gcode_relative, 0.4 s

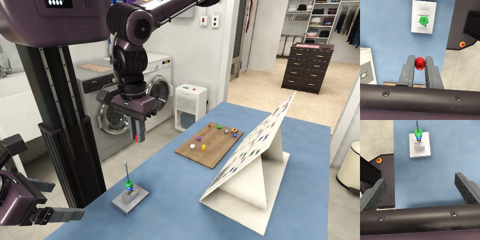R 326 -224 161, 0 67 -74, 100 0 0, 110. L 332 -3 210, -1 0 -100, -100 0 1, 16. Base. Camera 704 -319 510, -52 72 -47, 81 58 0

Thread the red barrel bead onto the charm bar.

T1 G91 G1 X-0.1 Y-0.4 Z-0.1
T2 G91 G1 X-4.6 Y-42.2 Z-22.6 A0.0 B0.0 C0.0 S12.8
